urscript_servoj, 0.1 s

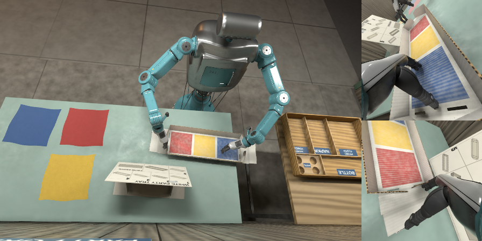R joints 47 47 -34 83 62 -78 -15, 526 -352 864, -23 -15 -96, 81 51 -27, 96, tips 16 -12 123, 21 105 124, 4 106 125. L joints 74 29 -85 66 98 -49 -52, 567 124 820, 5 6 -100, -23 97 5, 96, tips 15 12 123, 21 -106 124, 4 -106 125. Torso joints 306. Base. Camera 960 -376 2076, -42 11 -90, 0 99 13
servoj([0.8233, 0.8182, -0.5982, 1.4565, 1.0749, -1.3670, -0.2581]) # right
rq_move(0) # right
set_thumb([0.016, -0.012, 0.123]) # right
set_index([0.021, 0.105, 0.124]) # right
set_middle([0.004, 0.106, 0.125]) # right
servoj([1.2898, 0.5023, -1.4913, 1.1481, 1.7147, -0.8471, -0.9033]) # left
rq_move(0) # left
set_thumb([0.015, 0.012, 0.123]) # left
set_index([0.021, -0.106, 0.124]) # left
set_middle([0.004, -0.106, 0.125]) # left
set_torso([0.306])
set_base([0.000, 0.000, 0.0000])

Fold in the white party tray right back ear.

servoj([0.8532, 0.7872, -0.6201, 1.4277, 1.0928, -1.3848, -0.3379]) # right
set_thumb([0.016, -0.011, 0.123]) # right
set_index([0.022, 0.108, 0.123]) # right
set_middle([0.004, 0.107, 0.125]) # right
servoj([1.2908, 0.4724, -1.5185, 1.1041, 1.6946, -0.8712, -0.8935]) # left
set_middle([0.004, -0.100, 0.128]) # left
set_base([0.000, 0.000, -0.0001])
